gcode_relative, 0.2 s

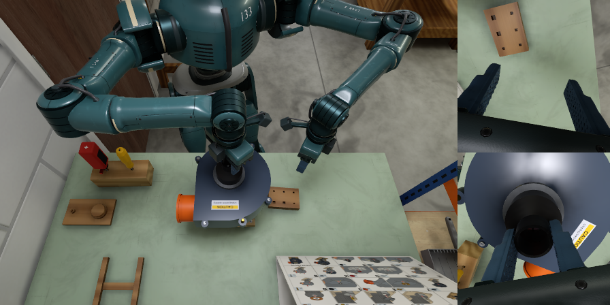R 431 -101 1057, 0 0 -100, 94 34 0, 37. L 451 129 974, 0 0 -100, -64 77 0, 74. Base. Camera 713 -201 1635, -47 17 -87, 34 94 -1

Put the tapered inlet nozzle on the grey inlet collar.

T1 G91 G1 X0.3 Y0.3 Z0.0 A0.0 B0.0 C0.0 S48.1
